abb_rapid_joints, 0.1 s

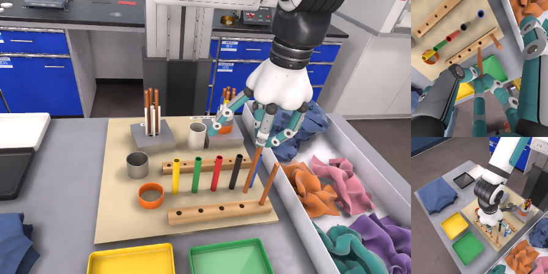R joints -6 45 89 0 46 3, 653 61 249, 0 0 -100, 100 4 0, 5, tips 0 -11 146, 90 -30 145, 6 9 147, -6 7 146, -90 -29 145. Torso joints 884. Camera 995 -156 548, -74 23 -63, 21 97 11
MoveAbsJ [-5.8,44.6,89.5,0.0,45.8,3.2], vmax, fine, tool0;
g_MoveTo 5.1;
Set_thumb [0.0,-11.1,146.3];
Set_index [90.0,-29.6,144.9];
Set_middle [6.5,9.2,146.7];
Set_ring [-5.7,7.4,145.7];
Set_little [-89.6,-29.2,144.9];
Set_torso [883.7];

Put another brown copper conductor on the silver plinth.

MoveAbsJ [-5.8,41.8,89.7,0.0,48.4,-1.7], vmax, fine, tool0;
g_MoveTo 0.0;
Set_thumb [0.0,3.8,137.4];
Set_index [90.2,-29.7,144.7];
Set_middle [-1.5,-4.6,137.0];
Set_ring [1.1,-1.4,138.9];
Set_little [-89.2,-29.1,145.1];
